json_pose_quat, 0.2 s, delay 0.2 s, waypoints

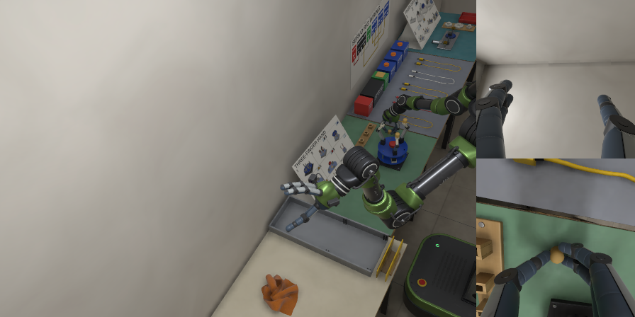R 578 -392 819, 1 0 -100, -96 -28 -1, 12, tips 0 -15 145, 12 13 147, -12 15 146. L 451 813 1666, 55 83 12, -4 17 -98, 126, tips 0 75 145, 12 -74 147, -12 -74 146. Base. Camera 43 1325 2592, 50 -47 -72, -81 -56 -20
{"right": {"position": [0.578, -0.392, 0.819], "rotation": [0.002, -0.799, 0.602, -0.002], "gripper": 0.012, "thumb": [0.000, -0.015, 0.145], "index": [0.012, 0.013, 0.147], "middle": [-0.012, 0.015, 0.146]}, "left": {"position": [0.451, 0.813, 1.666], "rotation": [0.731, -0.620, 0.231, -0.168], "gripper": 0.126, "thumb": [0.000, 0.075, 0.145], "index": [0.012, -0.074, 0.147], "middle": [-0.012, -0.074, 0.146]}, "base": [0.000, 0.000, 0.000]}

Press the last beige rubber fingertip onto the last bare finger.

{"right": {"position": [0.576, -0.366, 0.886], "rotation": [0.001, -0.799, 0.602, 0.002], "gripper": 0.000, "thumb": [0.000, -0.007, 0.142], "index": [0.012, 0.006, 0.144], "middle": [-0.012, 0.009, 0.144]}, "left": {"middle": [-0.012, -0.075, 0.146]}}
